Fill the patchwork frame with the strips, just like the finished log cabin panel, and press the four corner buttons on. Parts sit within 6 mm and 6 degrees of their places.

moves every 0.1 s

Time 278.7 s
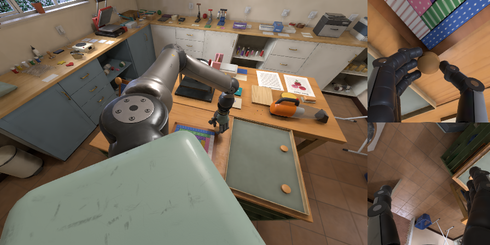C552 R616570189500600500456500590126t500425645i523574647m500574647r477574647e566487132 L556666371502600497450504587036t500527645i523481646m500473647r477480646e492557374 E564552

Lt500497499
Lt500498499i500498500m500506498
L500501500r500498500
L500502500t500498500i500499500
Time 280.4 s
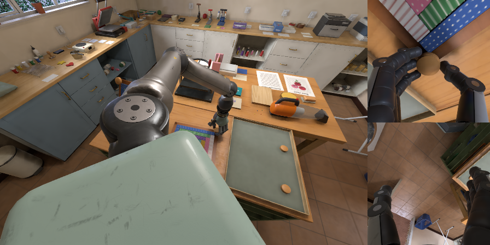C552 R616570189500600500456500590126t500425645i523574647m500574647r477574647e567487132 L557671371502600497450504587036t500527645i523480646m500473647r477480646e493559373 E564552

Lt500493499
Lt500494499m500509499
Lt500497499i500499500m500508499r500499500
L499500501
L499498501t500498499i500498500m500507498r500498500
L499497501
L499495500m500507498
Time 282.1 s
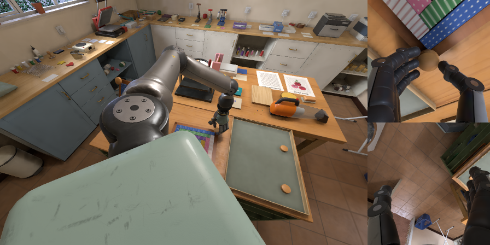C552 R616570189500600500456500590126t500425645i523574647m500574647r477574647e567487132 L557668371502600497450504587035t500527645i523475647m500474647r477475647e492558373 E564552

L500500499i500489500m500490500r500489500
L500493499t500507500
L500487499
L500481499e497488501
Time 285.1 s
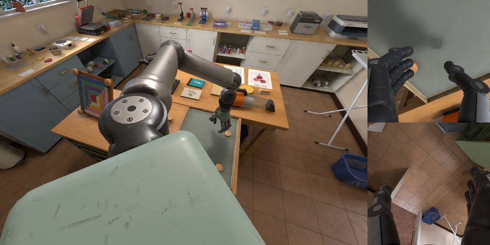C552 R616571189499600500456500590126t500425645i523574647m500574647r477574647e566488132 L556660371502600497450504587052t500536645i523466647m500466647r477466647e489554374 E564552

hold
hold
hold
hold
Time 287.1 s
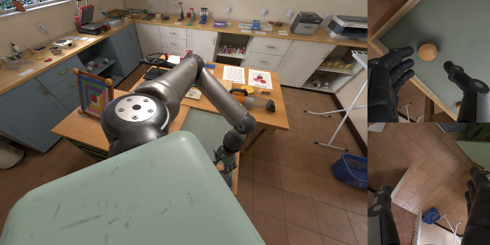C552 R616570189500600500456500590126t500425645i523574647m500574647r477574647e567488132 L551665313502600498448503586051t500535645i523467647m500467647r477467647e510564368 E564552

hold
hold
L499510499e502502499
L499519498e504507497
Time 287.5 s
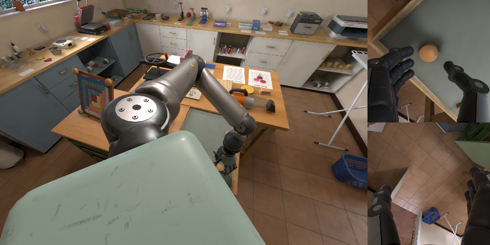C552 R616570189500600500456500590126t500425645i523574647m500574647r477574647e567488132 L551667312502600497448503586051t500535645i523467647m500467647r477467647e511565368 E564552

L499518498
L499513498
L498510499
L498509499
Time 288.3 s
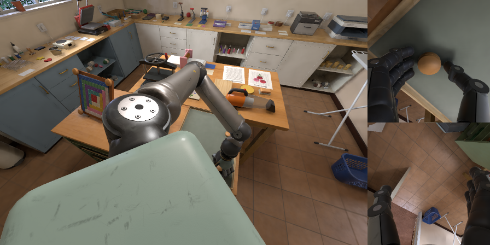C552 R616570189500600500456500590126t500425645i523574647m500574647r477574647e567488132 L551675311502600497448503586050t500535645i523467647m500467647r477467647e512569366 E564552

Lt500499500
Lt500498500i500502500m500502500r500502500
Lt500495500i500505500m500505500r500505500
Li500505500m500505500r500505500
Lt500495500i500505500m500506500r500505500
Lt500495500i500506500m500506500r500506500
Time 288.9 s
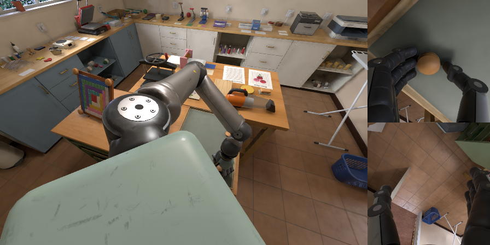C552 R616570189500600500456500590126t500425645i523574647m500574647r477574647e567488132 L551675312502600498448503586043t500533645i523472647m500472647r477472647e512569366 E564552

Lt500495500
Lt500495500
Lt500499500i500501500r500501500
Lt500494499i500502499m500504499r500502499
Lt500489497i500505498m500506498r500505498
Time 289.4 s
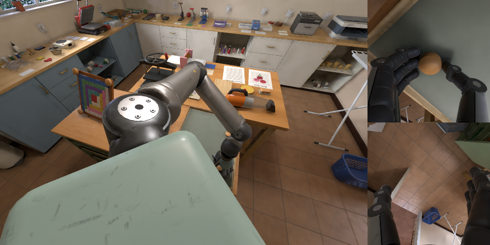C552 R616570189500600500456500590126t500425645i523574647m500574647r477574647e567488132 L551675312502600498448503586038t500531645i523477646m500475647r477477646e512569366 E564552

L499501499t500486496i500506498m500508498r500506498
L499498499
L499491499i500504499m500511497r500504499
L499477500t500491498i500503500m500513497r500503500
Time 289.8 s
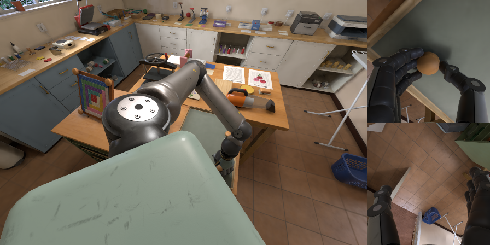C552 R616570189500600500456500590126t500425645i523574647m500574647r477574647e567488132 L551672311502600497449503586035t500526644i523483645m500473647r477482645e511568366 E564552

L498468501t500493498i500501500m500511497r500501500
L498477501t500494499
Lt500495500i500499501m500510498
Lt500496500i500498501m500509498r500499501
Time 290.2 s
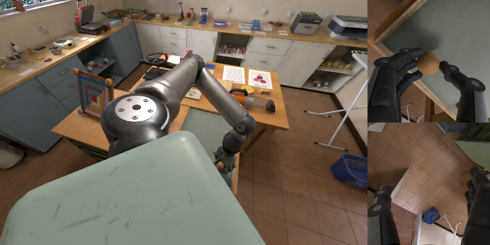C552 R616570189500600500456500590126t500425645i523574647m500574647r477574647e567488132 L551664312502600497448504586036t500527645i523483645m500473647r477483645e510564368 E564552

Lt500497500r500498501
Lt500498499i500498500m500508498
Lt500498499m500507498r500498500
L490499511500501500500t500499500i500497501m500506499r500498501
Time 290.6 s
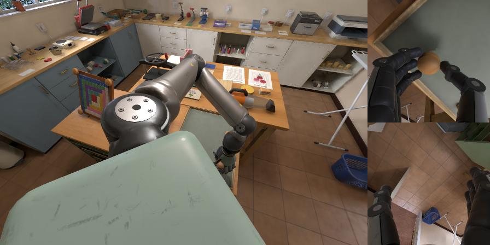C552 R616570189500600500456500590126t500425645i523574647m500574647r477574647e567488132 L551665312502600497448503586037t500528645i523481646m500474647r477481646e510564368 E564552

L474497534i500498501m500507499e455490515
L461495549t500495499i500501500m500509498r500501500e432485518
L456495550e425485513
L454494548e423488505
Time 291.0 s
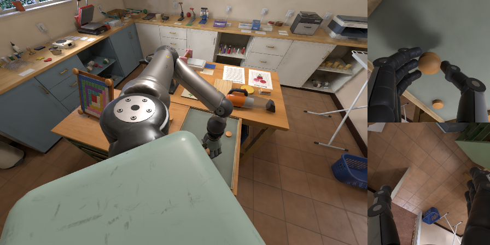C552 R616570189500600500456500590126t500425645i523574647m500574647r477574647e567488132 L534662332502600497449504586036t500529645i523481646m500475647r477481646e485559374 E564552

L452493544m500507499e423487498
L449493539500500500500t500495499
L446495535m500506498r500499500
L441498530t500496499i500499500
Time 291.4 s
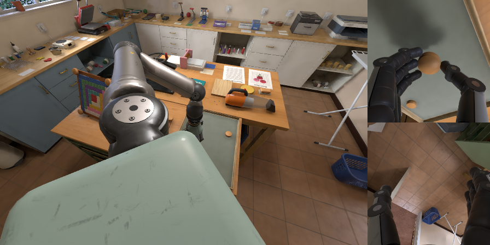C552 R616570189500600500456500590126t500425645i523574647m500574647r477574647e567488132 L512659349502600496449504586036t500529645i523481646m500475647r477481646e452554370 E564552

L436499524m500506498
L434499517
L432500512m500508498e438489455
L431500507t500495499i500501500r500501500e444489450
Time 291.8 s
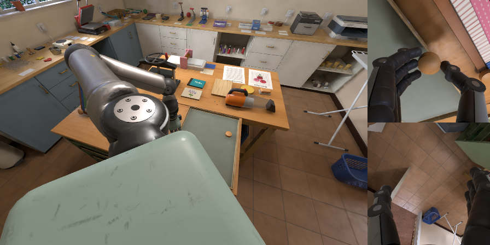C552 R616570189500600500456500590126t500425645i523574647m500574647r477574647e567488132 L484659356502600497449504586036t500529645i523480646m500475647r477480646e423550354 E564552

L431499501e451485447
L431498493e458481444
L431498487e464479441
L432498481
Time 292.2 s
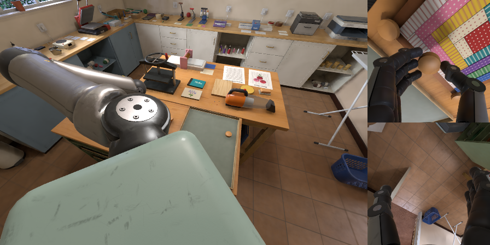C552 R616571189500600500456500590126t500425645i523574647m500574647r477574647e567488132 L458658354502600497449504586036t500529645i523481646m500475647r477481646e404542329 E564552

L435497476e485460452
L436495477500501500500i500499500m500507499e501446471
L436493482t500496499r500499500e512442486
L437494492e518451501
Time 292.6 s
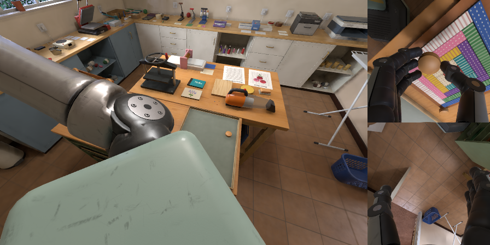C552 R616570189500600500456500590126t500425645i523574647m500574647r477574647e567487133 L426655345502600496450504586036t500529645i523481646m500475647r477481646e402521315 E564552

L434495502e522464516
L432497510m500507498e522476526
L434498514e513493522
L449502511e502505510
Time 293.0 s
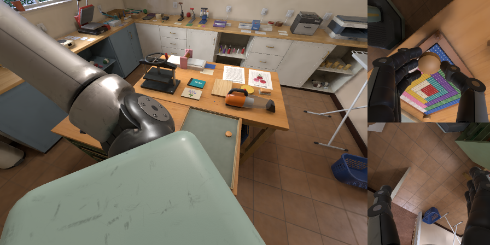C552 R616570189500600500456500590126t500425645i523574647m500574647r477574647e567488132 L400654348502600496450505587036t500529645i523480646m500475647r477480646e410511323 E564552

L474509504e497511505
L492511499501500501500t500495499m500507498e497510503
Lr500501500e498505501
hold
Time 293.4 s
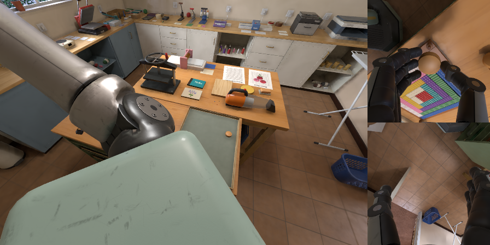C552 R616570189500600500456500590126t500425645i523574647m500574647r477574647e567488132 L393657350502600497450504587036t500529645i523480646m500475647r477480646e409515325 E564552

L501501500
hold
hold
hold
L502501499
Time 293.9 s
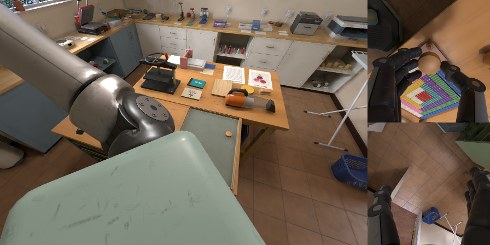C552 R616570189500600500456500590126t500425645i523574647m500574647r477574647e567488132 L394657350502600497450503587036t500529645i523480646m500475647r477481646e409515325 E564552

hold
hold
hold
L496514496
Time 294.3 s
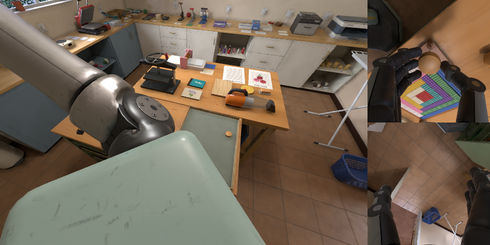C552 R616570189500600500456500590126t500425645i523574647m500574647r477574647e567488132 L394657349502600497450503587036t500529645i523480646m500475647r477481646e409515325 E564552

L492527492500500499500
L494526494
L497516498
L499508499
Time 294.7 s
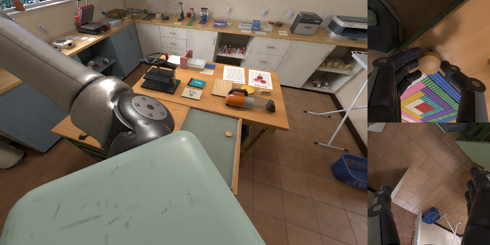C552 R616570189500600500456500590126t500425645i523574647m500574647r477574647e568488132 L392666347503600497450504587036t500529645i523480646m500475647r477481646e407523326 E564552

hold
hold
hold
L500502501
L500504501
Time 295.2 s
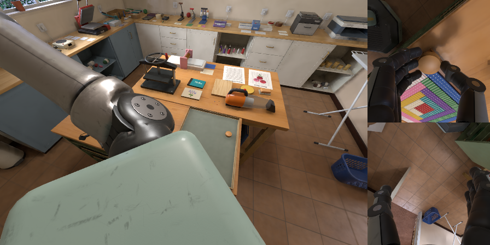C552 R616570189500600500456500590126t500425645i523574647m500574647r477574647e567488132 L392667348502600497450504587036t500529645i523480646m500475647r477481646e407523327 E564552

L501505501
L501505500
L500505500
L500505500
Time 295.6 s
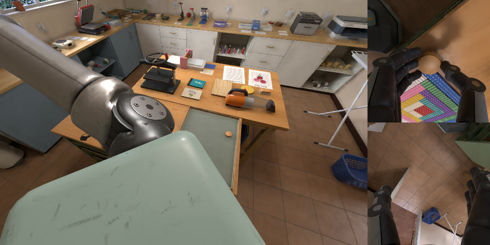C552 R616570189500600500456500590126t500425645i523574647m500574647r477574647e567488132 L392668348502600497450504587036t500529645i523480646m500475647r477481646e406525327 E564552

L500506500
L501507500
L501507500
L501506499
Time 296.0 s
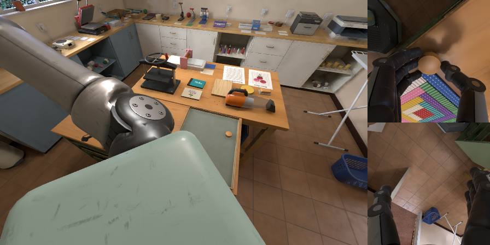C552 R616570189500600500456500590126t500425645i523574647m500574647r477574647e567488132 L392671348502600497450504587036t500529645i523480646m500475647r477481646e406527328 E564552

hold
hold
L501503500t500494499i500501500m500508499
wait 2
L501501500m500507498
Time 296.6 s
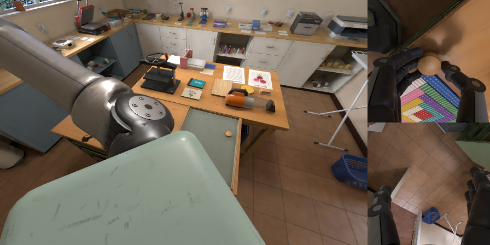C552 R616570189500600500456500590126t500425645i523574647m500574647r477574647e567488132 L392671348502600497450504587036t500529645i523481646m500475647r477481646e406528328 E564552

L501499500
L501497500t500495499
L500496500
L500495499i500499500r500499500
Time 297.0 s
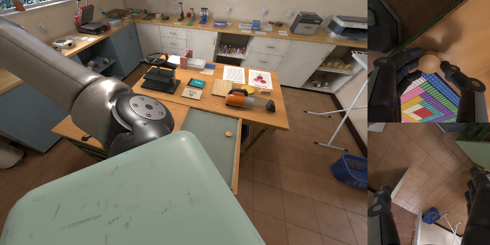C552 R616570189500600500456500590126t500425645i523574647m500574647r477574647e567488132 L392670348503600497450504587035t500528645i523481646m500475647r477481646e406527328 E564552

L500496499t500496499
Lm500506499
hold
Lm500502500
Lt500498500
Lt500499500m500501500
L500501499
Lt500501500m500499500
L501500499i500499500r500499500
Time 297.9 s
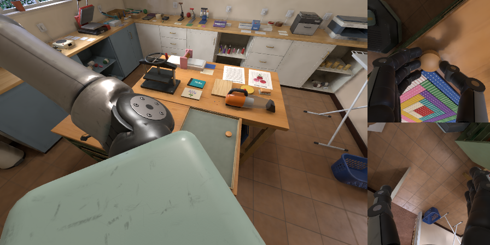C552 R616570189500600500456500590126t500425645i523574647m500574647r477574647e567488132 L392669348502600497450504587031t500527645i523480646m500479646r477480646e406525327 E564552

L501499499t500501500i500498500m500498500r500498500
L501494500t500501500
L500488500t500503500i500496500m500496500r500496500
L500481499t500507500i500490500m500491500r500490500
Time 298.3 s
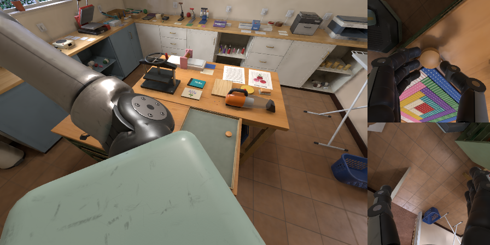C552 R616570189500600500456500590126t500425645i523574647m500574647r477574647e567488132 L393666348502600497450504587035t500529645i523478646m500477646r477478646e407522327 E564552

L500479499t500508500i500488500m500490500r500488500
L500487499t500506500m500492500
L500496500t500503500e500497497
Lt500501500e498502497
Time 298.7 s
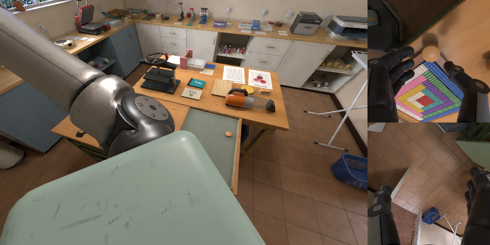C552 R616570189500600500456500590126t500425645i523574647m500574647r477574647e567488132 L392660348502600497450504587050t500535645i523467646m500468646r477467646e408517325 E564552

hold
hold
L527501501500502500500t500499500i500501500m500501500r500501500
L555502503500503500500t500497499
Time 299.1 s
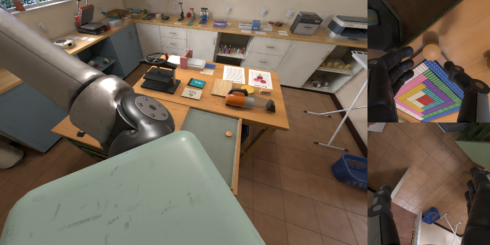C552 R616570189500600500456500590126t500425645i523574647m500574647r477574647e568488132 L397660348503600497451504587051t500536645i523466646m500467646r477466646e409517325 E564552

L567503506500503501500t500499500
L567503507500503500500t500497500e509502516
L566503506500504500500t500500501e508506517
L565502505500504500500e509509520
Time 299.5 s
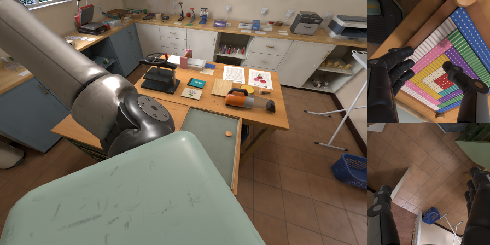C552 R616570189500600500456500590126t500425645i523574647m500574647r477574647e567487132 L422660350502600497455504589049t500534645i523467646m500467646r477467646e412516332 E564552

L564500507500503500500t500501500e510511522
L563499510500503500500i500500501e511514524
L566499511500504500500e513519527
L566500509500504500500
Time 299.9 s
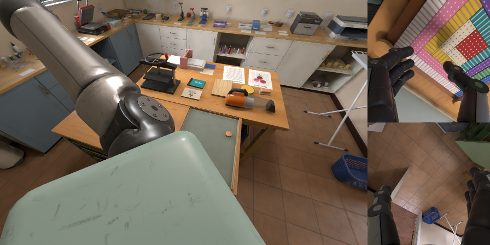C552 R616570189500600500456500590126t500425645i523574647m500574647r477574647e567488132 L450660354501600497460503591049t500534645i523467646m500467646r477467646e418523343 E564552

L567502508500503499500
L565504507500503500500
L565505507500503500500
L565505506500503500500
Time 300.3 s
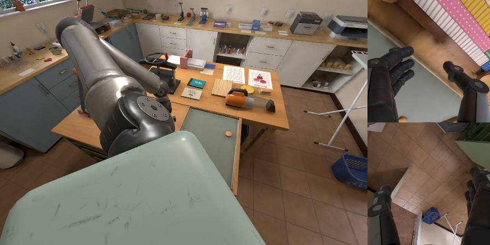C552 R616570189500600500456500590126t500425645i523574647m500574647r477574647e567488132 L482661357501600497465504594049t500534645i523467647m500467646r477467646e429536357 E564552

L564503505500504500500
L564501504500504500500
L565502503500503500500
L566503504500503500500
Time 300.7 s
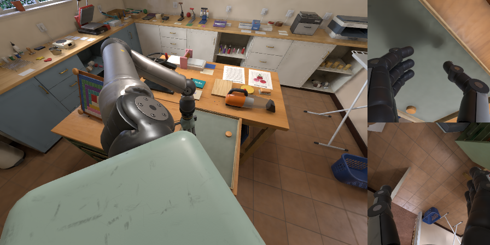C552 R616570189500600500456500590126t500425645i523574647m500574647r477574647e567488132 L510662359501600496470504595049t500534645i523467647m500467646r477467646e447553368 E564552

L566502505500504500500
L565502506501504500500e557526511
L565503508501503500500e560521507
L566504510501503500500e561521502
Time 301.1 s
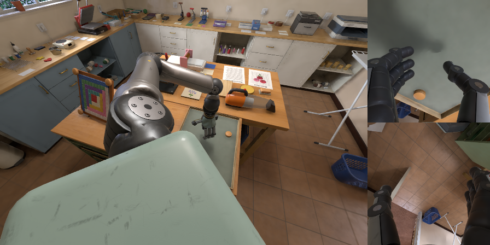C552 R616570189500600500456500590126t500425645i523574647m500574647r477574647e567488132 L536663362501600496474504597049t500534645i523467647m500467646r477467646e472565373 E564552

L564507509500503500500e561519497
L565507509500503500500e564510493
L565505509501504500500e565502489
L562503509501504499500
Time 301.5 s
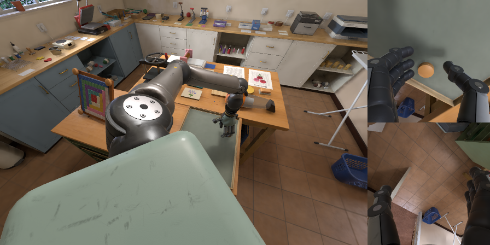C552 R616570189500600500456500590126t500425645i523574647m500574647r477574647e567488132 L564665366500600495479505598049t500534645i523467647m500467646r477467646e500570370 E564552

L538502505
hold
L498501501
hold
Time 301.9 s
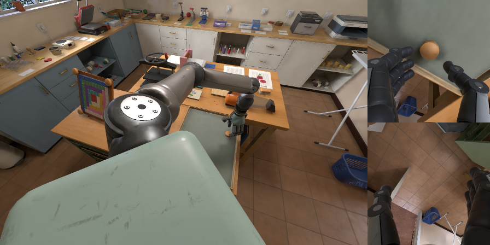C552 R616570189500600500456500590126t500425645i523574647m500574647r477574647e566487132 L578665368501600496482504598049t500534645i523467647m500467646r477467646e509570367 E564552

hold
hold
hold
L496510498
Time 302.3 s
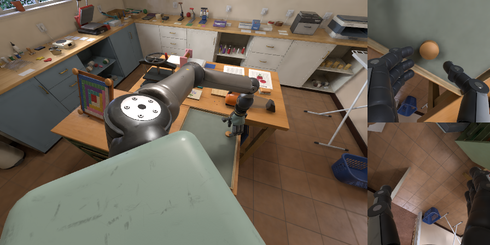C552 R616570189500600500456500590126t500425645i523574647m500574647r477574647e566487132 L578665368501600496482504598049t500534645i523467647m500467646r477467646e509570367 E564552

L494520497
L495519498
L497513499501500500500
L498510499
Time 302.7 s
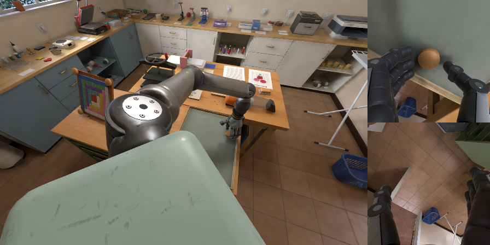C552 R616570189500600500456500590126t500425645i523574647m500574647r477574647e567487132 L576672367501600496482504598049t500534645i523467647m500467646r477467646e509574366 E564552

L498508499
L498507499
L499506499
hold
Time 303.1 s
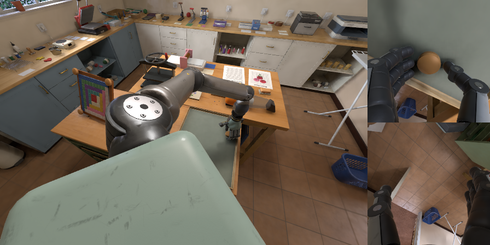C552 R616570189500600500456500590126t500425645i523574647m500574647r477574647e567487132 L576675367501600497482503598049t500534645i523467647m500467646r477467646e509575366 E564552

hold
Lt500499500i500502499m500501500r500501500
Lt500495500i500505499m500505500r500505500
Li500505500r500508500
Li500504500m500505500r500504500
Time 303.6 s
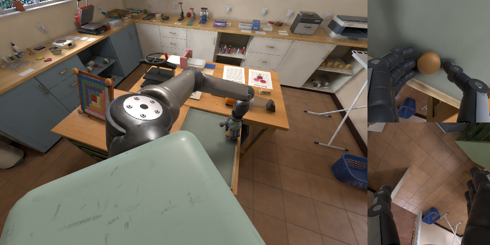C552 R616570189500600500456500590126t500425645i523574647m500574647r477574647e567488132 L576675367501600497481503598046t500533645i523470646m500470646r477469646e509575366 E564552

Lt500495500i500504500m500504500r500504500
Li500505500m500504500r500504500
Lt500495500m500504500
Lt500498500i500499500m500501500r500499500
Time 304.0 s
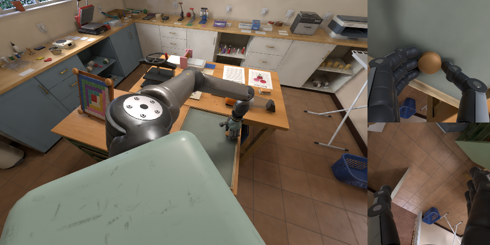C552 R616570189500600500456500590126t500425645i523574647m500574647r477574647e567487132 L576675367501600497482503598039t500531645i523476646m500474647r477476646e509575366 E564552

Lt500493499i500501500m500503500r500501500
Lt500488497i500503499m500505499r500503499
Lt500487497i500505499m500506499r500505499
L499499499t500487497i500506499m500509498r500506499
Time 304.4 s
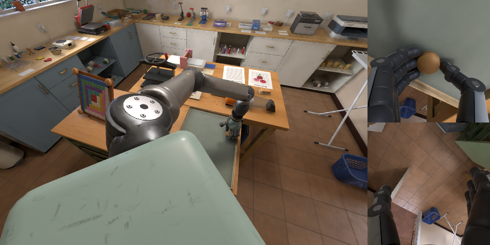C552 R616570189500600500456500590126t500425645i523574647m500574647r477574647e567487132 L576675367501600497482503598037t500527644i523478646m500473647r477478646e509575366 E564552

L499492498m500511497
L499477498i500504500m500513497
L498467498t500492498m500512498r500502500e495481507
L498476499t500494499i500501500m500511498r500501500
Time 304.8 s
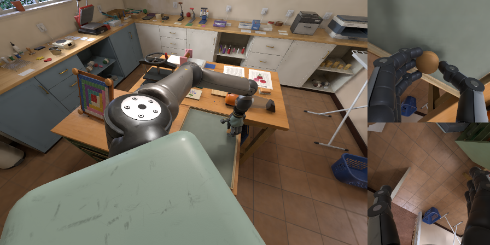C552 R616570189500600500456500590126t500425645i523574647m500574647r477574647e567487132 L576667366501600497482503598036t500525644i523481646m500471647r477482645e507571367 E564552

L498491499t500495499i500499500m500510498r500499501
L500500499t500497499m500509498r500498501
Lt500497499i500498500r500497500
Lt500499500i500498500m500508498r500497500
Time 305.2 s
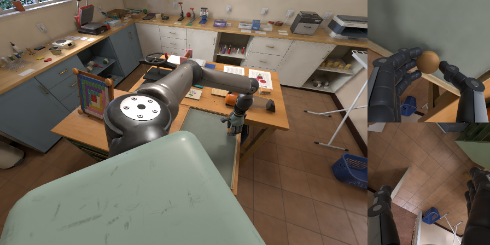C552 R616570189500600500456500590126t500425645i523574647m500574647r477574647e567488132 L576665366501600497482503598037t500526645i523480646m500472647r477480646e507569368 E564552

B497503500
Lt500497499m500510498r500500501 B494505500
L498500500t500494499i500501500m500510498r500501500 B494505499
Lr500502500
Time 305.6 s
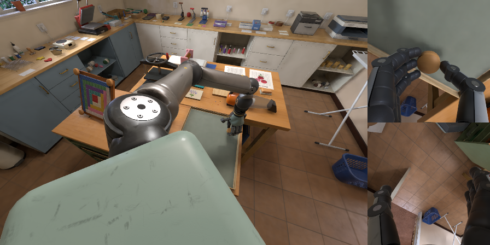C552 R616570189500600500456500590126t500425645i523574647m500574647r477574647e567488132 L576665366501600497482503598037t500528645i523479646m500473647r477479646e507569368 E564552

hold
hold
Lm500507498
Lt500495499i500499500r500499500
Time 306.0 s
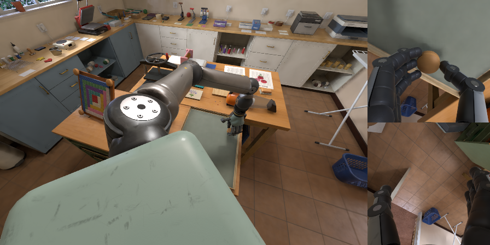C552 R616570189500600500456500590126t500425645i523574647m500574647r477574647e566487132 L576665366501600497482503598037t500527645i523480646m500473647r477481646e507569368 E564552

Lt500496499
Lt500497499
Lr500499500
Lm500508498
